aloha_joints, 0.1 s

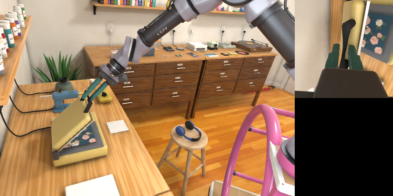R joints 101 45 7 88 52 38 -22, 267 -856 233, 49 -49 -72, -51 51 -69, 16. Camera 816 -437 618, -83 -28 -48, -36 93 9
[1.760, 0.793, 0.116, 1.542, 0.907, 0.664, -0.384, 0.20]

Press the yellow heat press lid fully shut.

[1.820, 0.801, 0.174, 1.583, 0.979, 0.637, -0.484, 0.14]
